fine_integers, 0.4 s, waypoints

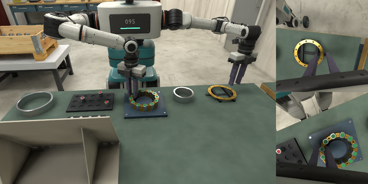R 335 3 903, 0 0 -100, 47 88 0, 21. L 277 546 928, 0 0 -100, -28 96 0, 34. Base. Camera 1078 24 1405, -84 1 -55, 2 100 -2
33461,291,90335,-7669,-30461,16,2075,27672,54572,92762,-4472,31089,-61,3401,0,0,0

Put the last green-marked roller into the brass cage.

33468,305,90288,-7675,-30459,4,3575,27673,54576,92757,-4471,31091,-57,3401,-5,-1,0
